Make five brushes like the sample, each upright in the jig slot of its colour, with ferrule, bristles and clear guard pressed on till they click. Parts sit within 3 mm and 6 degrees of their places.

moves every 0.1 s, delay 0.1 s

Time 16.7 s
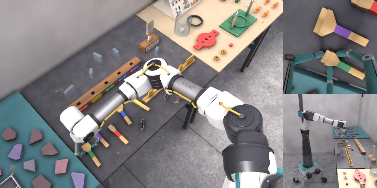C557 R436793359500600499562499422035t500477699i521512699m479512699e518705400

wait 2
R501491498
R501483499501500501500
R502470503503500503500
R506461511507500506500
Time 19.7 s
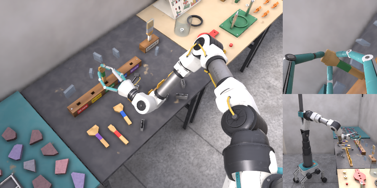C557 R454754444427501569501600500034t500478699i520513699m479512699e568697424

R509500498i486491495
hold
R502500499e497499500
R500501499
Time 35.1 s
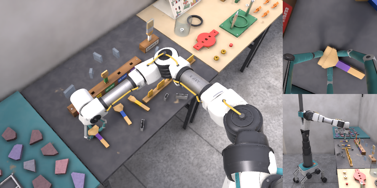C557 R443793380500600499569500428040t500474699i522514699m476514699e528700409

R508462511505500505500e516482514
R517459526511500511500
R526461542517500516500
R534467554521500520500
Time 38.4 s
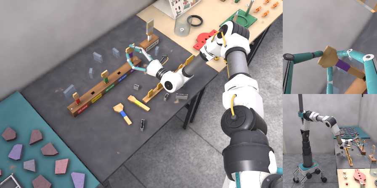C557 R488755476429499570500600501040t500474700i522513699m477514699e589681426

R500511499
R500514499i489488496
R500517499
R500518499
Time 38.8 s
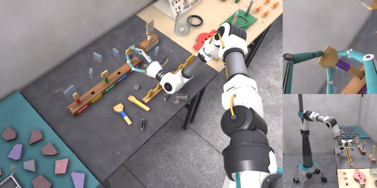C557 R488759477428500570500600501040t500474700i523513699m477514699e587683426

R501517499
R501515499
R502512499
R501508499
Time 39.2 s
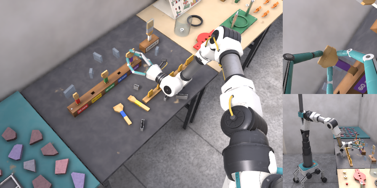C557 R488765477428499570500600501040t500473700i523513699m477514699e583687426

hold
hold
hold
Rt500510498i491492498m508493498
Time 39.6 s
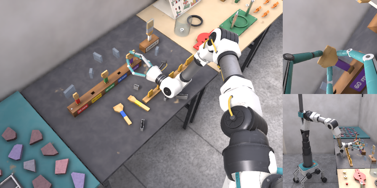C557 R488768477429499570500600501040t500473700i523512699m477513699e581689426

R502498497t500503499i497497499m503498499
R508494486498500499500t500499500i501500500m500501500
R512491472495500496500t500499500i501501500m499501500
R509488460488502490500t500499500i501501500m498501500
R500487452481503484500t500497500i502502500m497501500
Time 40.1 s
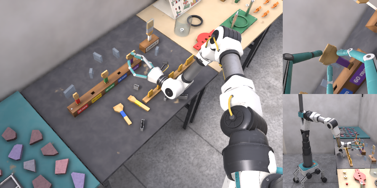C557 R490767473429502570502600499043t500471700i525513699m477514699e584687426

R490489450476503480500t500494500i505504500m495503500
R484493449473502478500
R481496450472502478500m497502501e517485497
R479498451472502478500
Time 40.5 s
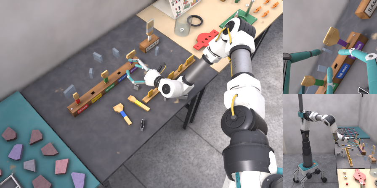C557 R488766459435533569521595475054t500466700i529516699m472516699e593677426

R478500452472502478500
R479504452472502478500
R480506453472503477500
R480507453471503477500
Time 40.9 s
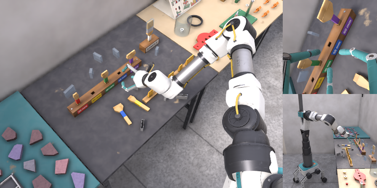C557 R481769441452570553543571445056t500465700i529517699m470517700e593675426

R480508453471503476500
R480509453471503476500
R480510454471503476500
R480513455472503477500
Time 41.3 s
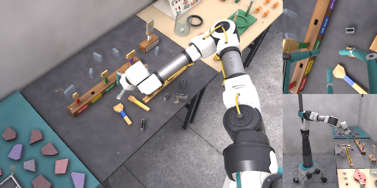C557 R476774426475593528555537426056t500465700i529517699m470517700e581681427

R483519462475502480500
R488524471480502484500
R494519482488501490500
R498510491494501495500
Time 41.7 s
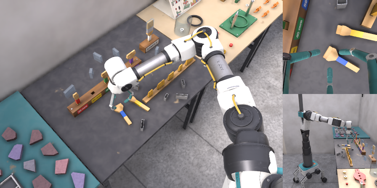C557 R472780414495600504558506419056t500465700i529517699m470517700e564687425

hold
hold
hold
hold
R502509500t500503499i497498499m503498499
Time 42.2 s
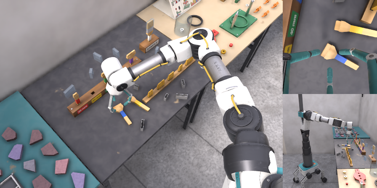C557 R471783412500600499558499418056t500465700i529517699m470517700e561689424

R503518501500501501500t500507498i492495498m509495498
R503523501t500502500i498499500m503498500
R502521500t500505500i494497500m506496499
R501517500t500498501i503502501m496502501
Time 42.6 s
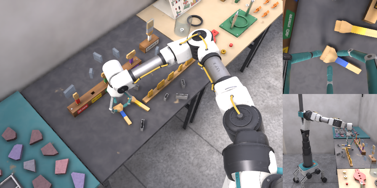C557 R472789412499600499557499418045t500469699i525514699m476514699e560690424

R501513499
R501508499
R501503499
hold
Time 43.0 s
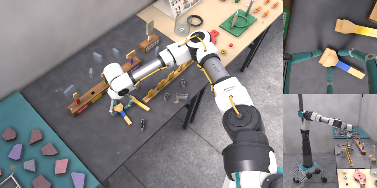C557 R472793412499600499557500418049t500468699i527515699m473515699e560691424

R501500499t500503500i498499500m502499500
Rt500505500i497498500m504498500
Rt500505500
Rt500505500i497498500m504498500
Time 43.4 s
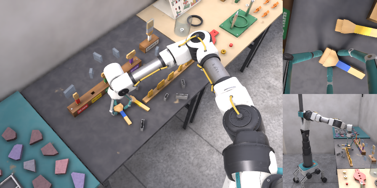C557 R472793412499600499557500418044t500472699i525515699m475515699e560691424

Rt500505500i497498500m504498500
Rt500505500i497498500
Rt500502500i498499500m502498500
Rt500506498i493495498m507495498
Rt500510497i487492496m513492496
Rt500511497i486492496m514491496
Rt500510497
R501496499
R501489499
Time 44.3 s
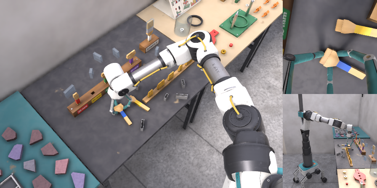C557 R472793412499600499557500418038t500476699i523514699m477514699e560691424

R501477501503500502500
R501464504506500505500
R503458511513499510500
R505458519520498516500
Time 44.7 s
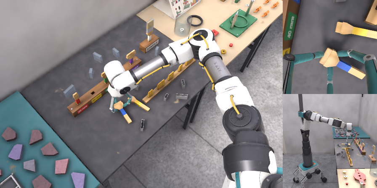C557 R472786414496600503557505418038t500476699i522514699m477514699e562690425

R507463525526497521500
R507467528529496523500
R506471530530496525500
R505474531531496525500
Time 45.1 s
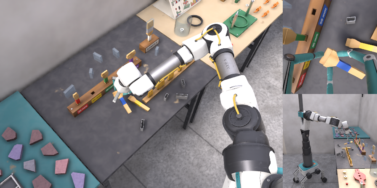C557 R472774424473592530554540426038t500476699i522514699m477514699e574684427

R505476533531496525500
R505477535531495525500
R504477536531495525500
R504478537531495525500i488491496m514492496
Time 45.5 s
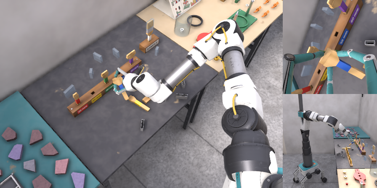C557 R472765437450566556540575448038t500476699i522514699m478513699e584680427

R503478538531495525500
R503480538531495525500
R501485536529495524500
R500494534525495521500
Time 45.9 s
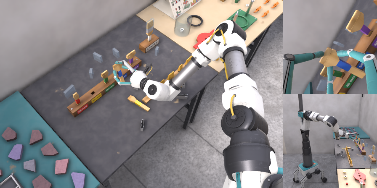C557 R472756451434527570518596480038t500476699i523513699m478514699e586681427

R499500526519496516500
hold
hold
R501498500
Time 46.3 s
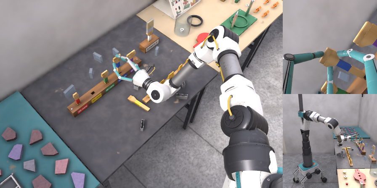C557 R471754459428501570502600500038t500476699i523513699m478514699e581687426

hold
hold
R502499500
R502500501499499501500
R502501501
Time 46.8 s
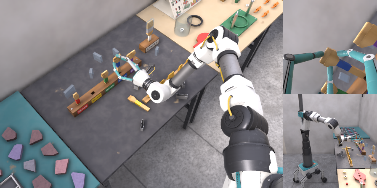C557 R472754460428501570501600500038t500476699i523513699m478514699e581688426

R502502500
R501505499500500500500
R501507499
R501511499
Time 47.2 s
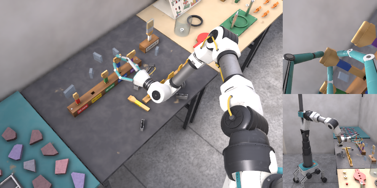C557 R472755460428501569500600499038t500476699i523513699m478514699e580688426

R502513499
R502516499
R502517499e489509499
R501517499
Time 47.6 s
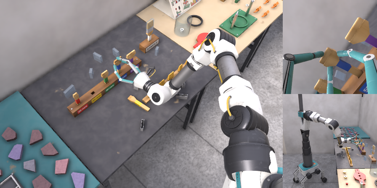C557 R472761460428501569501600499038t500476699i523514699m478513699e579691426

R500515498
R500512499
R501508499
R501504499
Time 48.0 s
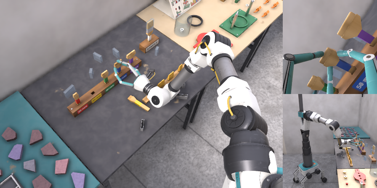C557 R472766460428501569500600499038t500476699i523514699m478513699e575694426

hold
hold
Rm512492496
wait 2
Rt500505499i494496498m506496498
R503498498t500501500i499500500m501499500
R511494488498503501500t500505499i494497499m507496499
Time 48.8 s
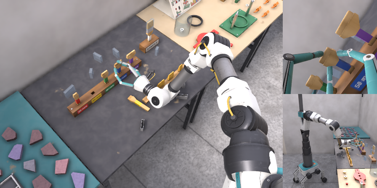C557 R472767460428501569501600499039t500474699i523513699m478512699e574694425

R520490478494506503500t500510497i488494497m512494497
R520488470487513506500t500512497i486492496m515492495
R515490467481520509500t500509498i489493497m511493496
R509493463477525511500t500493503i508504503m491505503
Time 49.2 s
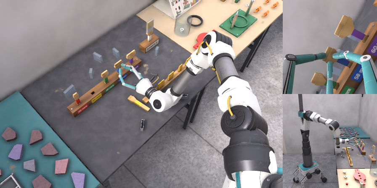C557 R477765456432504573498600493017t500483697i513508696m488507696e576693426

R508495459476527512500
R509496457475527512500
R510496457475527512500
R511496458475527512500
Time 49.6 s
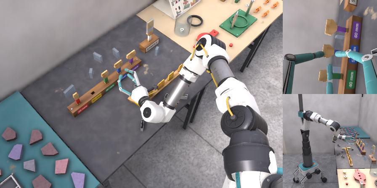C557 R482765443457521588477592467034t500477700i520511699m480511699e571697425

R511495457475528511500
R511494457474528511500
R510494458474528512500
R511494459474527512500e483494498
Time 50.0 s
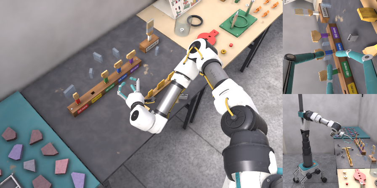C557 R487765430480543588453575453034t500477700i521512699m479512699e563701423

R512495460475527512500e484485500
R514494461475527511500e489481502
R515495461474528511500
R515495462474528511500
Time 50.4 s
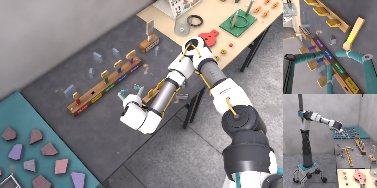C557 R491765418496562578433556452034t500477700i521512699m479512699e557698422

R515495462474528512500
R515495462474527512500
R514495462474527512500
R514497463473527512500
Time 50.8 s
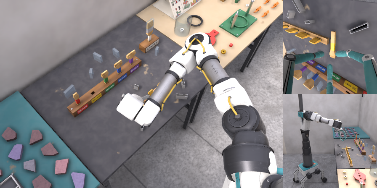C557 R497766403507585553411530465034t500477700i521512699m479512699e559694423

R514500465473527512500
R513509471473527512500
R512518478474527512500
R509528488477524511500
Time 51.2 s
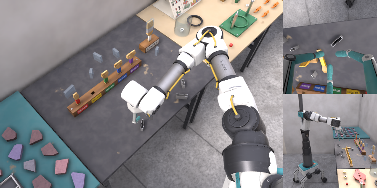C557 R502768391507597523401510488034t500477700i521512699m479512699e569687426

R506532496481520509500
R503525500487513506500
hold
hold
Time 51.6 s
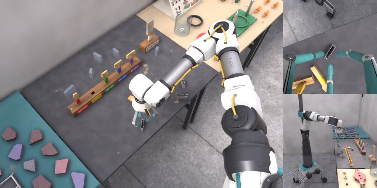C557 R503778388501600502400500509034t500477700i521512699m479512699e580681427

hold
hold
R500508499
R499516499
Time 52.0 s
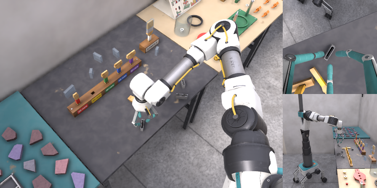C557 R503779388500600501400500510034t500477700i521512699m479512699e581680427

R499522499
R500522499
R500518499501501501500
R501515498
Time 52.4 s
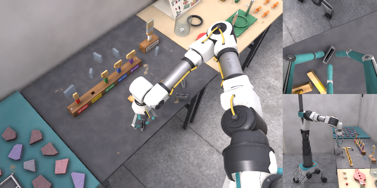C557 R503785388500600501400500510034t500477700i521512699m479512699e579682427

R501511498
R501508498500500500500t500503500i498499500m502499500
R500504499t500505500i496498500m504498500
Rt500505500
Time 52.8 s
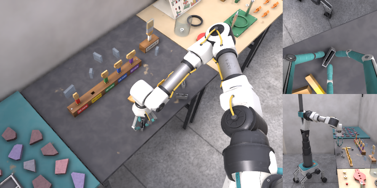C557 R503789388500600501401499510032t500478700i520511699m480511699e578684427

R501500499t500505500i496498500m504498500
Rt500505500i496498500m504498500
Rt500505500m504498500
Rt500505500i496498500m504498500
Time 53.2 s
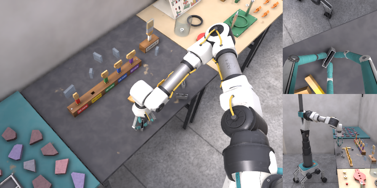C557 R503790388500600501401500510020t500485700i515509699m485509699e578684427

Rt500501500i496498500m504497500
Ri501500500m504497500
R500497499t500500499m504497500
R501495499t500503499i499499499m501499499
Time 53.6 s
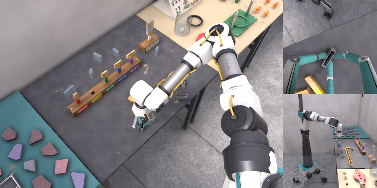C557 R503790388500600501401499510017t500485700i513508700m488508700e578684427

R500489499t500508498i492495498m505496498
R500483500t500508498m506495497
R498472507500502500500m507494497
R495463517500504500500i498496499
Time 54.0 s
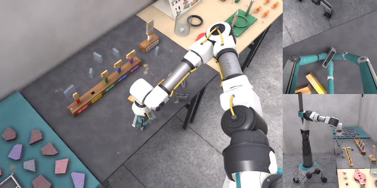C557 R503787388499600501401499510012t500487700i509508699m490507699e578683427

R487459534500509500500i499495499m503494498
R481460547500513499500
R475464558500516499500i496496498m504495498
R473467564500517499500
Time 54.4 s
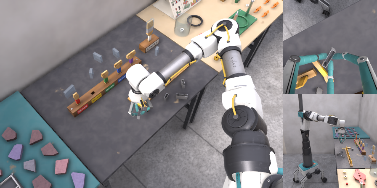C557 R498774399500600501402500521012t500486700i509507699m491507699e582679427

R472469568500517500500
R471469569500518500500
R472471570500518500500
R473471569500518500500
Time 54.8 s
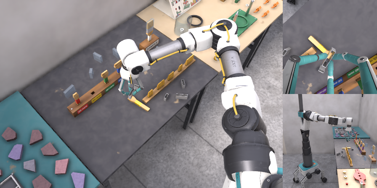C557 R488765422501600500408501540011t500486700i509507698m491507699e579679427

R474471570500518499500e469511498
R474471569501518499500e463510496
R473473566501517499500
R474478562501516500500
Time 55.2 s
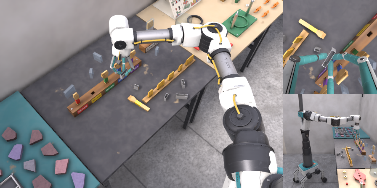C557 R479756445502600499418502557011t500486700i508507698m491507699e570683426

R479489551501513500500
R485500538501510500500
R492504523
R497502510502503500500
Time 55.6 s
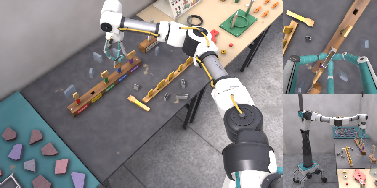C557 R472753461502600498427503569011t500486700i508507698m492507699e555686424

Ri498495499
hold
R501499499
R501499499
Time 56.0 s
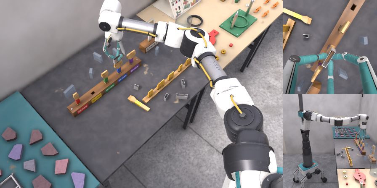C557 R471753463502600499428502570011t500486700i509507698m492507699e553686423

R501499499
R501499500498499499500i497496499
R501501500
R500503500498499499500
